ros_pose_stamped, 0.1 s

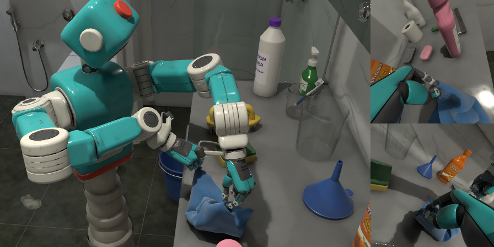R 325 95 90, 0 35 -94, 90 42 16, 0, tips 9 28 80, 11 36 81, 4 30 42, -7 28 37, -14 28 34. L 474 41 125, -18 -26 -95, -98 0 18, 0, tips 8 -26 81, 11 -36 82, 4 -30 42, -6 -28 37, -14 -28 34. Camera 789 -336 654, -62 53 -58, 65 76 1
right_pose: {position: {x: 0.3246, y: 0.0946, z: 0.0900}, orientation: {x: -0.519, y: -0.837, z: -0.151, w: 0.091}}
right_gripper: {position: 0.0000}
right_thumb: {thumb_x: 0.0089, thumb_y: 0.0277, thumb_z: 0.0804}
right_index: {index_x: 0.0111, index_y: 0.0357, index_z: 0.0815}
right_middle: {middle_x: 0.0043, middle_y: 0.0297, middle_z: 0.0417}
right_ring: {ring_x: -0.0067, ring_y: 0.0283, ring_z: 0.0371}
right_little: {little_x: -0.0142, little_y: 0.0277, little_z: 0.0339}
left_pose: {position: {x: 0.4735, y: 0.0412, z: 0.1245}, orientation: {x: 0.706, y: -0.689, z: 0.029, w: 0.159}}
left_gripper: {position: 0.0000}
left_thumb: {thumb_x: 0.0077, thumb_y: -0.0260, thumb_z: 0.0814}
left_index: {index_x: 0.0111, index_y: -0.0357, index_z: 0.0818}
left_middle: {middle_x: 0.0042, middle_y: -0.0295, middle_z: 0.0418}
left_ring: {ring_x: -0.0062, ring_y: -0.0280, ring_z: 0.0370}
left_little: {little_x: -0.0141, little_y: -0.0278, little_z: 0.0339}

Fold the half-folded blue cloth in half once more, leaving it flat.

right_pose: {position: {x: 0.3303, y: 0.0964, z: 0.0907}, orientation: {x: -0.518, y: -0.836, z: -0.154, w: 0.093}}
right_thumb: {thumb_x: 0.0110, thumb_y: 0.0367, thumb_z: 0.0765}
right_index: {index_x: 0.0124, index_y: 0.0261, index_z: 0.0767}
right_ring: {ring_x: -0.0071, ring_y: 0.0277, ring_z: 0.0375}
right_little: {little_x: -0.0139, little_y: 0.0277, little_z: 0.0340}
left_pose: {position: {x: 0.4736, y: 0.0412, z: 0.1245}, orientation: {x: 0.706, y: -0.689, z: 0.029, w: 0.159}}
left_thumb: {thumb_x: 0.0115, thumb_y: -0.0389, thumb_z: 0.0763}
left_index: {index_x: 0.0125, index_y: -0.0256, index_z: 0.0774}
left_middle: {middle_x: 0.0041, middle_y: -0.0296, middle_z: 0.0418}
left_ring: {ring_x: -0.0063, ring_y: -0.0276, ring_z: 0.0373}
left_little: {little_x: -0.0139, little_y: -0.0278, little_z: 0.0340}
